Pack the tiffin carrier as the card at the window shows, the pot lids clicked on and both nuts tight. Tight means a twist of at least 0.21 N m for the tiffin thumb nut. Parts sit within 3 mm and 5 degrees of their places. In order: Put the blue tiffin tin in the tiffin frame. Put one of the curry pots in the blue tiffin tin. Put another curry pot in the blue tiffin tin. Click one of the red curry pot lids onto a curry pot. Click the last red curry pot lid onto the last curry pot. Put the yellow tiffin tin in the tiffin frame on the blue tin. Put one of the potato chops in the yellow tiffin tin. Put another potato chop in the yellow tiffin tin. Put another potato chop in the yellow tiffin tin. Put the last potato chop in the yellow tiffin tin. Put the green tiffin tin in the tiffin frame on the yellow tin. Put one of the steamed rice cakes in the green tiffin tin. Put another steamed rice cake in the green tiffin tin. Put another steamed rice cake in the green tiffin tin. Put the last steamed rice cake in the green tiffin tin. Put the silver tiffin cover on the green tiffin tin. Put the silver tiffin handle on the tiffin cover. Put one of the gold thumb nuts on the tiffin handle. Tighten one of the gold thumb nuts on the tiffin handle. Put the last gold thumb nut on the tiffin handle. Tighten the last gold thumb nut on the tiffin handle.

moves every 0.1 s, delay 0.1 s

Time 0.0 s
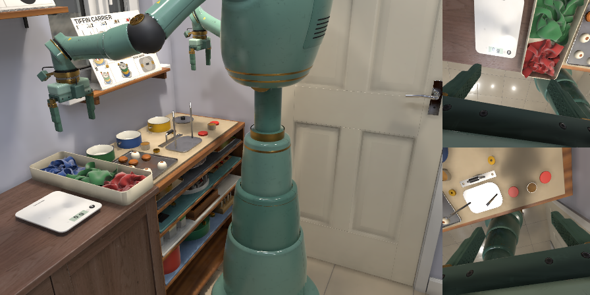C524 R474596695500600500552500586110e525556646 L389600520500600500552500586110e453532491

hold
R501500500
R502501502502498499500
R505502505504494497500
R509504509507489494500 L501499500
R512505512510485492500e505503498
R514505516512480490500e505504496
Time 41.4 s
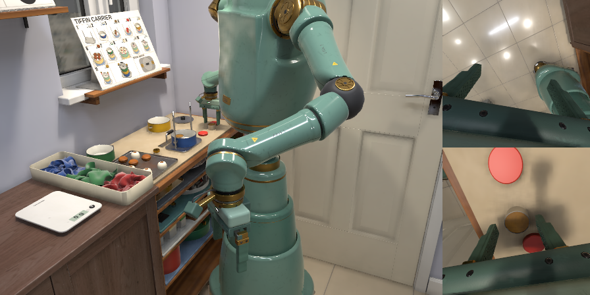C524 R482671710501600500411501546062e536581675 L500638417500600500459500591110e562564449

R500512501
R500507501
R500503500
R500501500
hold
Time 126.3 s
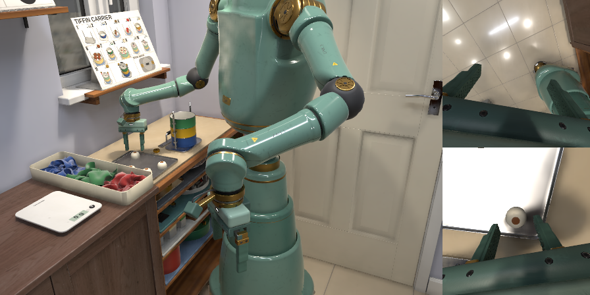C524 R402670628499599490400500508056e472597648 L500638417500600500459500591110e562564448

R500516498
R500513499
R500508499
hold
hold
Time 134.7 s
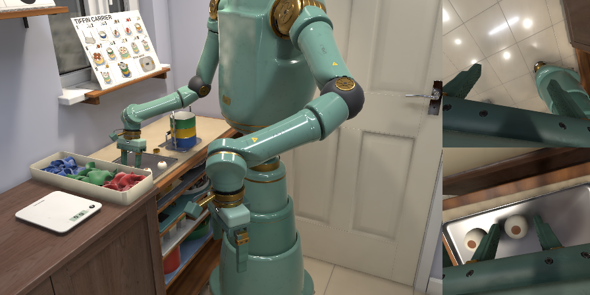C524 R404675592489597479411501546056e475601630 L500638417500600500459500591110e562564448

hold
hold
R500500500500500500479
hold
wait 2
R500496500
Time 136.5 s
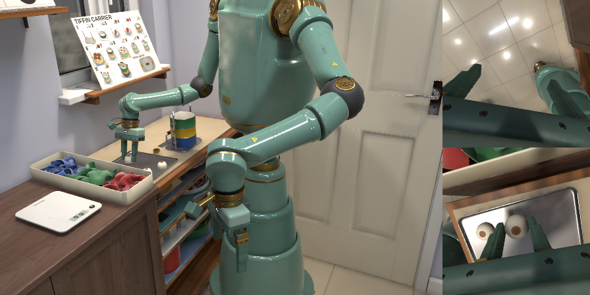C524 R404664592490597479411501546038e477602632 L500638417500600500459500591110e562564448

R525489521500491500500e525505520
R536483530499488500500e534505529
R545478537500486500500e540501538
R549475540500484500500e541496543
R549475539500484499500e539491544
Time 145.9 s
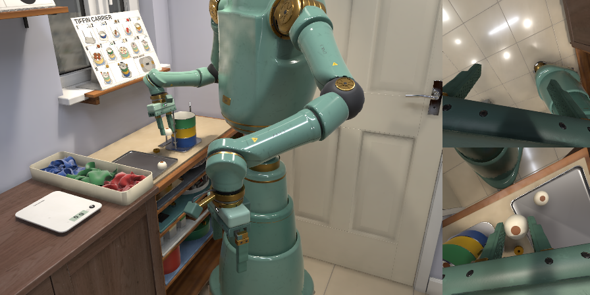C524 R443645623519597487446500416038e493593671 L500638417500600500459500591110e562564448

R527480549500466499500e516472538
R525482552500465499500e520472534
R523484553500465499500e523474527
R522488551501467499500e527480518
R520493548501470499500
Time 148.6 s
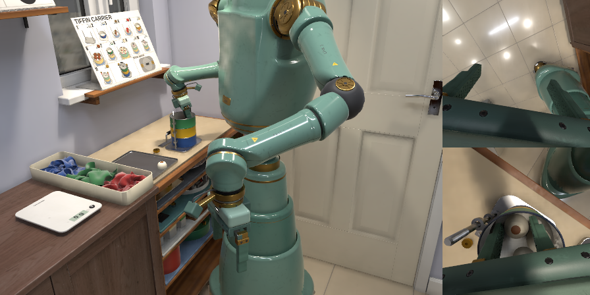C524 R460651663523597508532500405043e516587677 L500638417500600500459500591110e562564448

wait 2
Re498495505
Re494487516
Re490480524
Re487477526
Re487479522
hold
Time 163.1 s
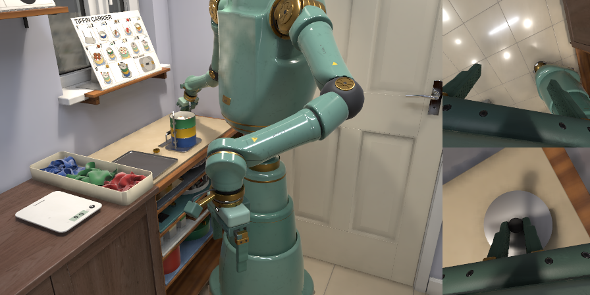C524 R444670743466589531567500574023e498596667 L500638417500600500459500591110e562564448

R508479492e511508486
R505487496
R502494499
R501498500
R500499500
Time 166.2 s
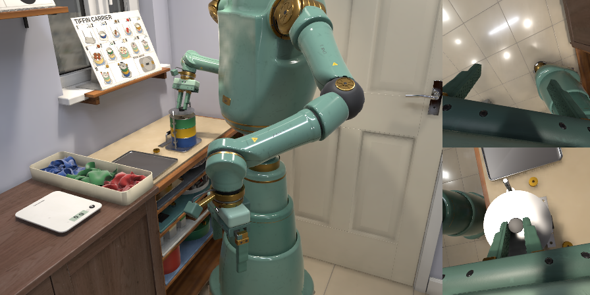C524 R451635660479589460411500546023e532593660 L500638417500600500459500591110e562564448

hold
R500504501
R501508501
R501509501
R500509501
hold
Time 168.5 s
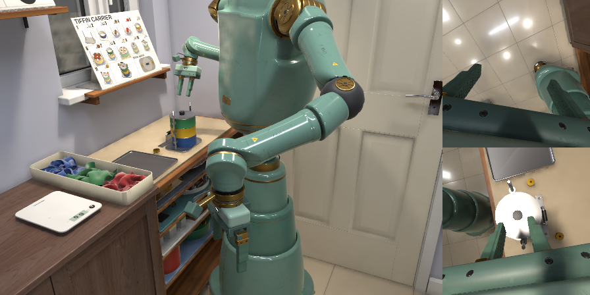C524 R454621665479589460411500546037e535585671 L500638417500600500459500591110e562564448

hold
R501497500e505486511 L500497500
R501490500e512457531 L500490500e500488499
R501482501e512434543 L500482500e500478498
R501477501e506426542 L500476500e500473498
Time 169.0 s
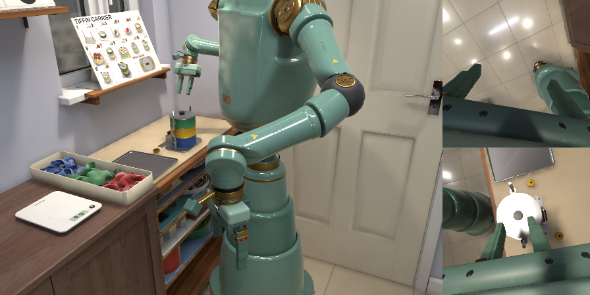C524 R454617665480589460411500546037e538570682 L500634417500600500459500591110e562559448

R500476501e501431534 L500476501e500474499
R500478500e497440526 L500479500e500476500
R500486500e496458515 L500487500e498482500
Re498480507
hold
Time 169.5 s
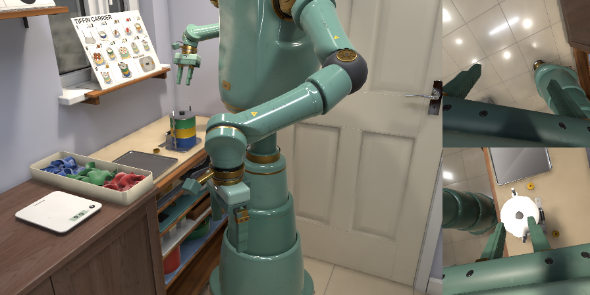C524 R454608665479589460411500546037e537545693 L500626417500600500459500591110e562549448

hold
hold
hold
Re501506496
Re504521487
Re505533479
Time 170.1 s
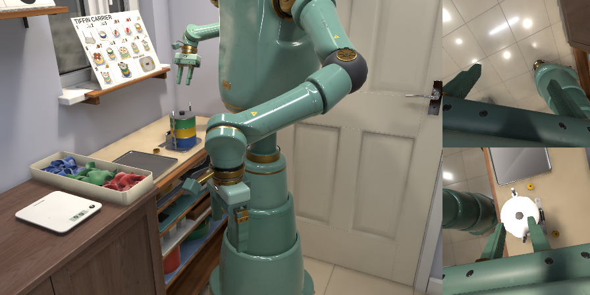C524 R454608665479589460411500546037e537545693 L500626417500600500459500591110e562549448

Re503538475
Re499536474
Re496535473
Re494532474
hold
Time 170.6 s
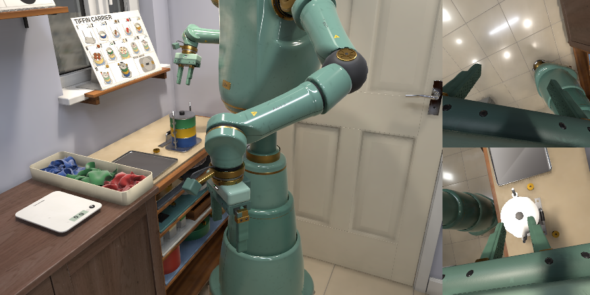C524 R454608665479589460411500546037e537566677 L500626417500600500459500591110e562549448

hold
Re499502499
hold
hold
R497505502500500498500
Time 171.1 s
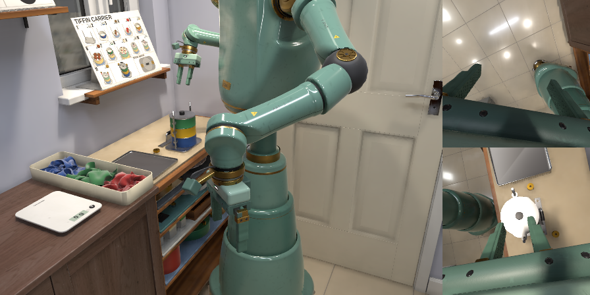C524 R454608665479589460411500546037e537568676 L500626417500600500459500591110e562549448

R492513506500500496489
R484526513500500494500 L500499500
R477537518500500492500e463511509
R471543521500500490500e452513508
R469546522501500489500e446511507
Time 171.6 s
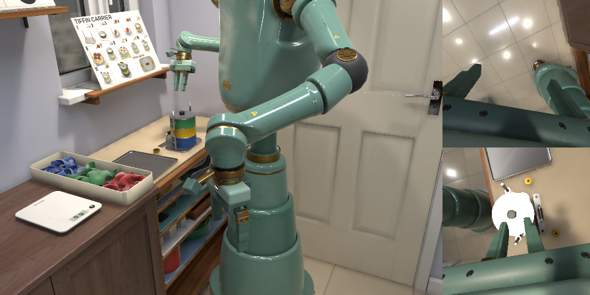C524 R448618669487590459411507546026e527571679 L501626417500600500459500591110e562549448

R471551521501500488500e443511502
R476555517501500488500e443511494
R484555510502500489500e448511487
R491553502502499489500
R498545495501500491500
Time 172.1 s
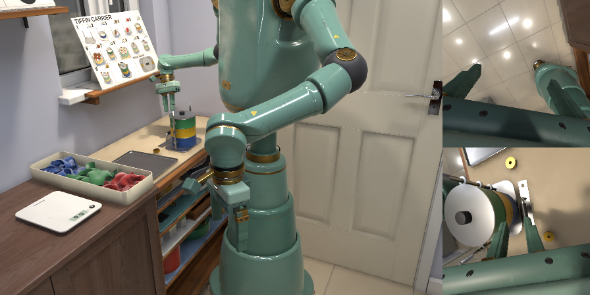C524 R434648678509591460415528545026e493577675 L500626417500600500459500591110e562549448

R501536492501500493500
R502524492
R501514494
R501506497501500500500
hold
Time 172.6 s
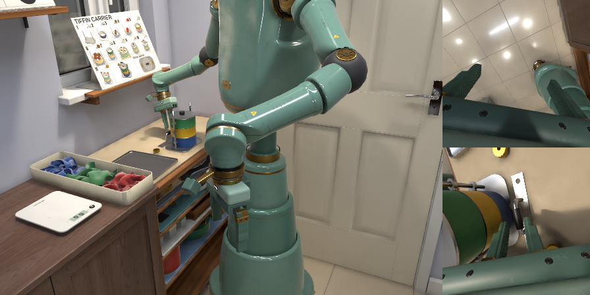C524 R434662675517590461418535545026e485579670 L500626417500600500459500591110e562549448

hold
R500504499
R500508497
R501512496
R501513496
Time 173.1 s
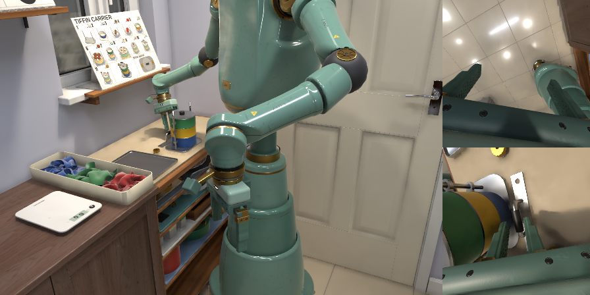C524 R435664674517591461418535545026e484579669 L500626417500600500459500591110e562549448

R501511497
R500506497
hold
hold
hold
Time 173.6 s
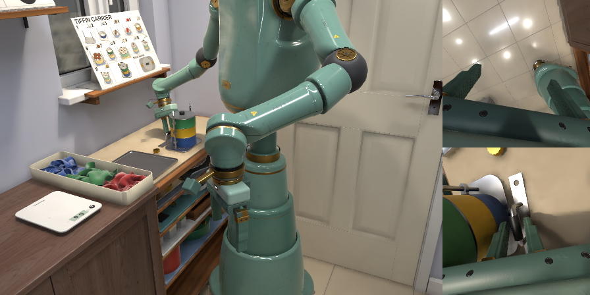C524 R435668672517591461418535545026e481580667 L500626417500600500459500591110e562549448

R500500500500499500474
hold
hold
hold
hold
R500494500
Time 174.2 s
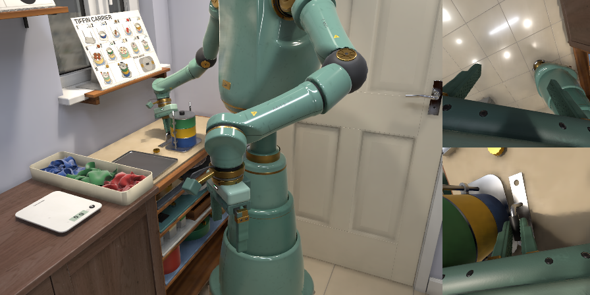C524 R435669672517591461417535544014e481580667 L500626417500600500459500591110e562549448

R500487501
R500479501
R500474500
R500478499
R500486500
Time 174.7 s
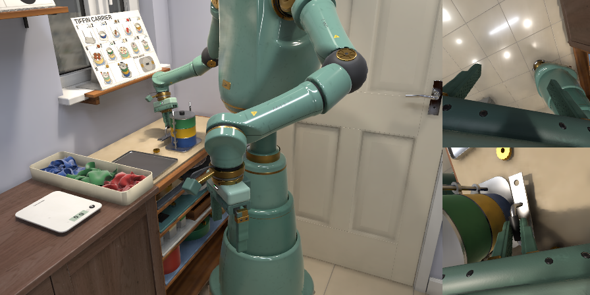C524 R435660672517591462417534545014e487579670 L500626417500600500459500591110e562549448

R500494500
hold
R500499500
hold
R500498500
R499492500500501500500
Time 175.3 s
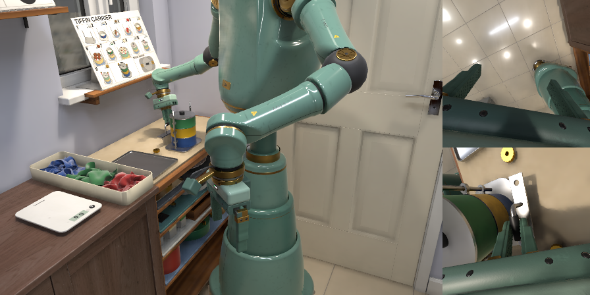C524 R435657672517591461417535544014e489579672 L500626417500600500459500591110e562549448

R498483501
R498468500
R500455498500501500500e516491515
R505446495e521487520
R511443492
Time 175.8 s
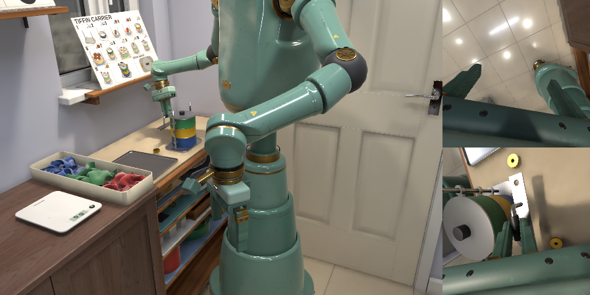C524 R434645672516591462418534546014e494576676 L500626417500600500459500591110e562549448

R521444485499498499500
R528448480498496499500
R531456479498496499500e528477519
R529464481499496499500e523481513
R524477483499497498500
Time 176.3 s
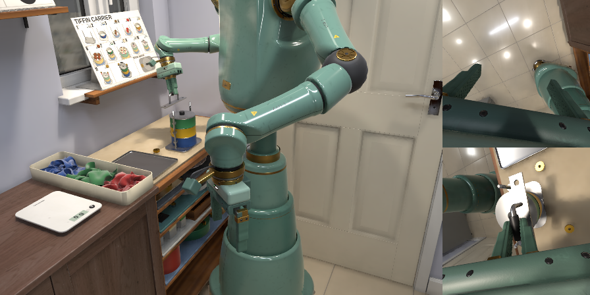C524 R445618665517591463416533543014e508565689 L501626417500600500459500591110e562549448

R518489486499498499500
R510500491499499499500
R505506496
R501506499
hold
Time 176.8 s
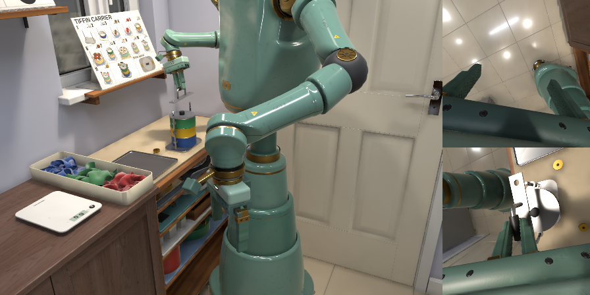C524 R453614659520591463415535540014e514562690 L500626417500600500459500591110e562549448

R500500500
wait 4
R501499500
hold
hold
hold
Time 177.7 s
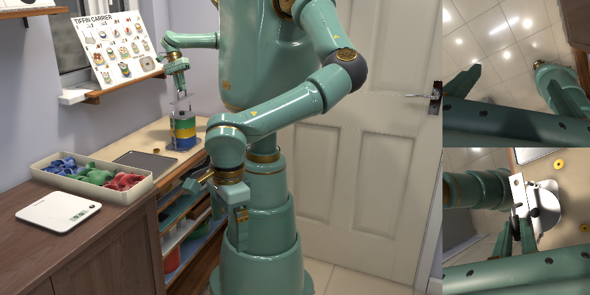C524 R453614659519591463415535540014e515562690 L500626417500600500459500591110e562549448

R499502500500500501500
R497506500501500502500
R498514500
R501519500
R501518499e503514487
R500513499
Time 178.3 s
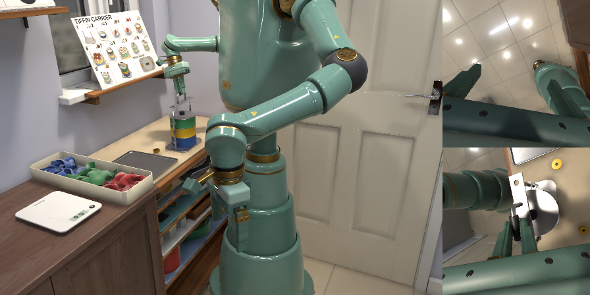C524 R453619659518591463415533541014e515566687 L500626417500600500459500591110e562549448

R499510500
R500508501
hold
hold
hold
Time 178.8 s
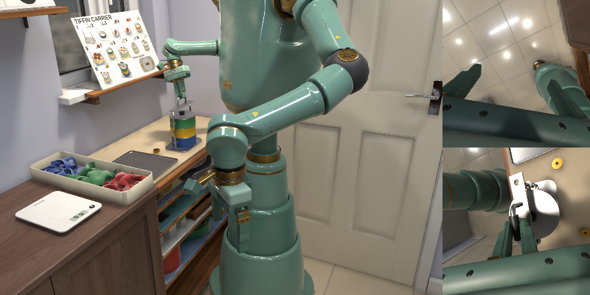C524 R453622659518591463415533540014e515569685 L501626417500600500459499591110e562549448

R499502501
R499496501
R499485501
R500477500
R501479499
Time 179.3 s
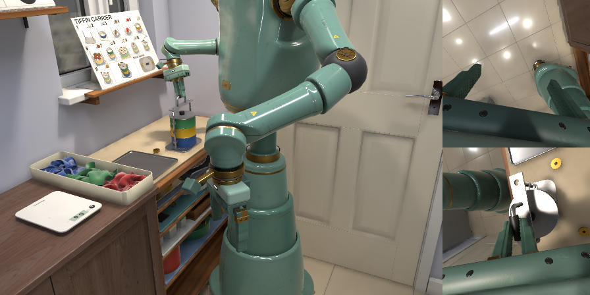C524 R452619659518591464415533541014e515565688 L500626417500600500459500591110e562549448

R500487500e499495504
R499494500e499499501
hold
R500499500
hold
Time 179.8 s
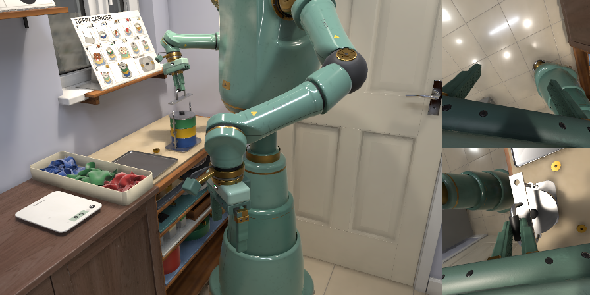C524 R452614659518591464415533541014e515563689 L500626417500600500459500591110e562549448

hold
R500503500499500499500
R500507501
R501513501499500499500
R502518501
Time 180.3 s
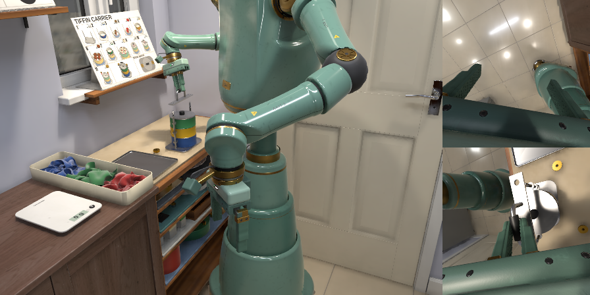C524 R452615659519591463415534540014e514564689 L500626417500600500459500591110e562549448

R501518500
R500514499
R500510499
R500508499
hold
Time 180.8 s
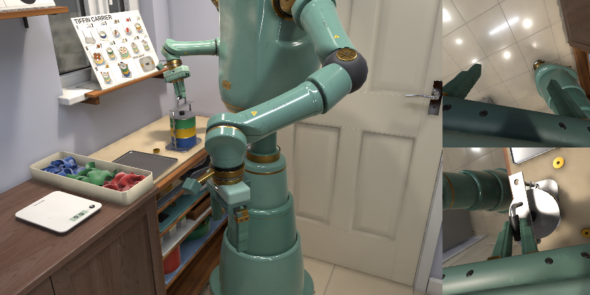C524 R453623659519590462415535540014e514568685 L501626417500600500459500591110e562549448

R499506498
hold
hold
hold
R498495497e500501499
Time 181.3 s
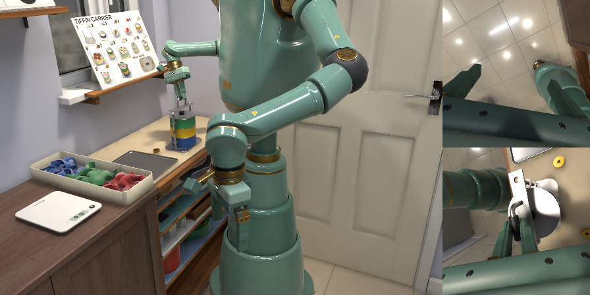C524 R453624660519591462415535540014e515568685 L501626417500600500459500591110e562549448

R498485498
R499478498
R499475498
R500480499
R501487500
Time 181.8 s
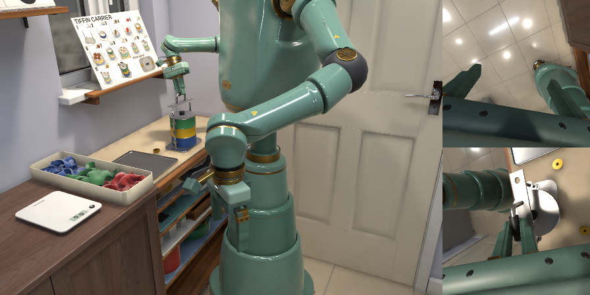C524 R452617659519591463415534540014e514565688 L501626417500600500459500591110e562549448

R501493500
hold
hold
hold
R500502501502498496500
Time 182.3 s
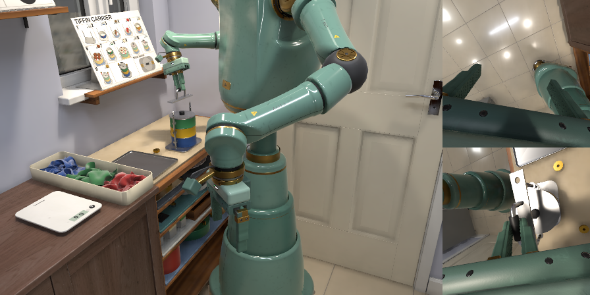C524 R453614659519591462415535540014e514562690 L500626417500600500459500591110e562549448

R501505502504497493500
R500512502e488502501
R499517501501499498500e496511492
R499517500
R499513500
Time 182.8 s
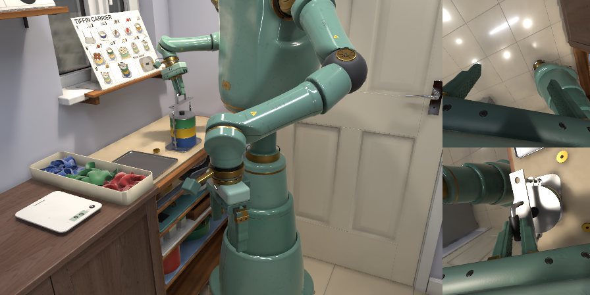C524 R453619660527590466417539539014e510563690 L500626417500600500459500591110e562549448

R500510500
R500507500
R502504499
hold
R503501500
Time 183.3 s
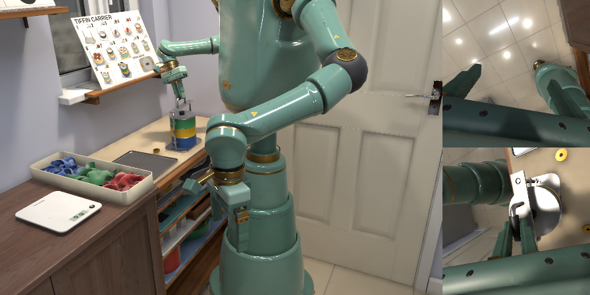C524 R452623659526591467417539540014e509566688 L500626417500600500459500591110e562549448

R503501501
R502501502
hold
R501501502
R500501502
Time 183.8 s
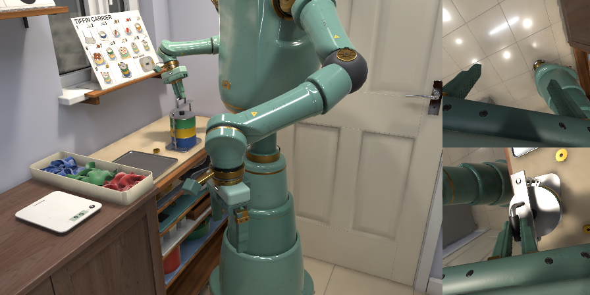C524 R452623659526591467417539540014e510566688 L500626417500600500459500591110e562549448

hold
R500501501
R500502501
R500502500
R501502500
hold
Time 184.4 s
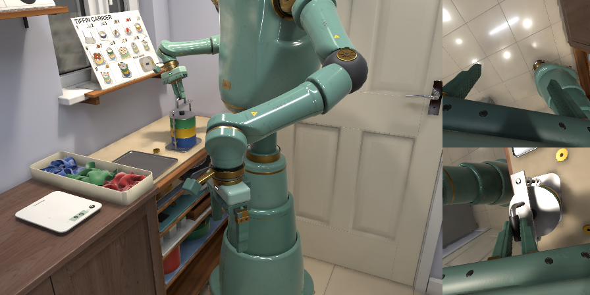C524 R452623659527591467417539540014e509565688 L501626417500600500459500591110e562549448

R502504500
R502505501
R502505501
hold
hold
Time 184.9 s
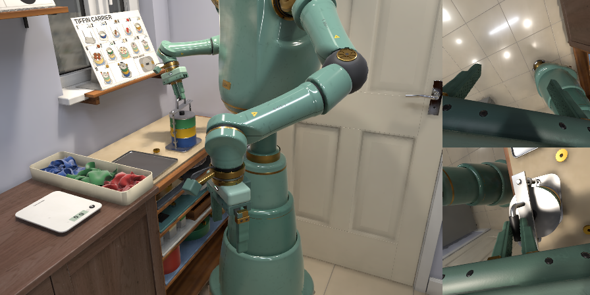C524 R452624659526591467417539540014e509566688 L501626417500600500459500591110e562549448

R502497502
R502490502
R502481502e501490509
R503476502
R503480500
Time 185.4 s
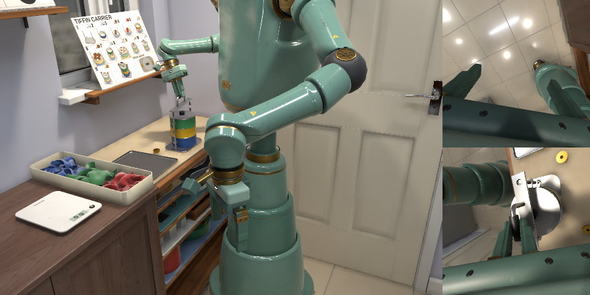C524 R453620659526591466417539539014e510564689 L500626417500600500459500591110e562549448

R501487500
R500494500
hold
R500499500
hold
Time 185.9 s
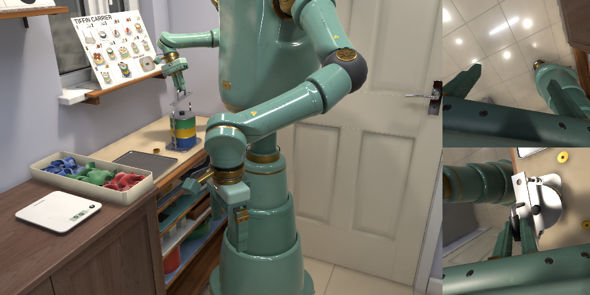C524 R453614660527590467417539539014e510560693 L500626417500600500459500591110e562549448

R500499500499501500500
R499501500497502499500
R499504499494503498500
R499510499495503498500
R499516500
R500516500500500500500
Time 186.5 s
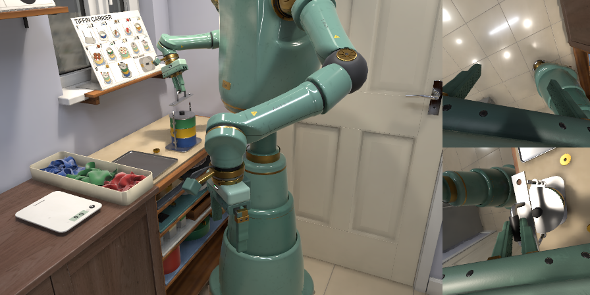C524 R453616659527588460419543540014e509561692 L500626417500600500459500591110e562549448

R501513500e501511491
R500509500
R500506500
R501504500
R502502500
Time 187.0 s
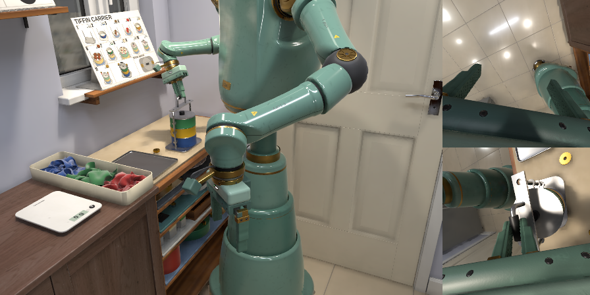C524 R453623659527588460419543540014e510566688 L501626417500600500459500591110e562549448

R501500501
hold
R499500501
hold
R498499500
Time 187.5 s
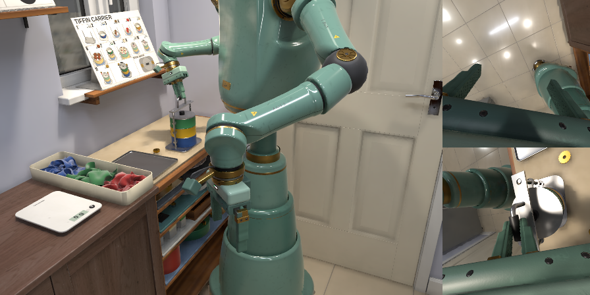C524 R453623659527588460419543540014e510566688 L500626417500600500459500591110e562549448

hold
R498499499
R499499498
R500500498
R501500499
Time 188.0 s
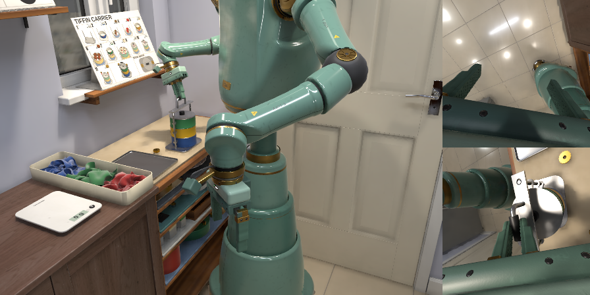C524 R452623659528587460419544540014e509566688 L500626417500600500459500591110e562549448

R502500499
R502500500
R502502501
R501503501
R500503501
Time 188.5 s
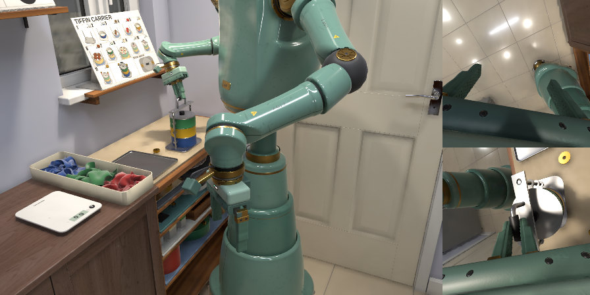C524 R453624659527588460419543540014e510567687 L500626417500600500459500591110e562549448

hold
hold
hold
R501503500
R501508500
